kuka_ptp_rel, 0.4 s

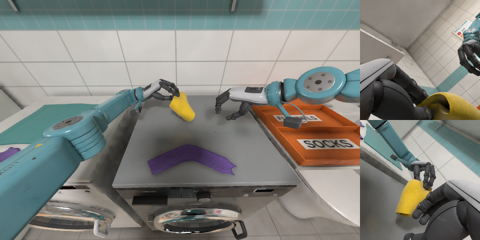R joints 157 51 -147 117 -32 11 138, 547 -156 138, 28 26 -92, 51 78 37, 26, tips 15 26 124, 21 67 125, 4 68 125. L joints 93 6 -81 14 5 83 78, 677 18 139, 5 -91 -41, -1 41 -91, 5, tips 15 -34 125, 22 -54 127, 8 -54 127. Torso joints 182. Base. Head 0 40. Camera 209 0 394, 76 0 -65, 0 -100 0

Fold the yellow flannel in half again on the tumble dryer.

R: GRIP(26.5)
L: GRIP(0.0)
